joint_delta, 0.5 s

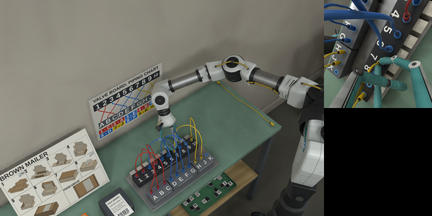R joints 86 26 -110 54 -60 81 -122, 588 -95 81, -31 23 -92, 74 -54 -39, 36, tips 0 54 155, 8 5 199, -9 5 199. Torso joints 398. Base. Camera 272 938 1565, 23 -63 -74, -95 -32 -2

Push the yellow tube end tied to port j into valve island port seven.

R502502500507498500505496i497493498m501493500 B500500500
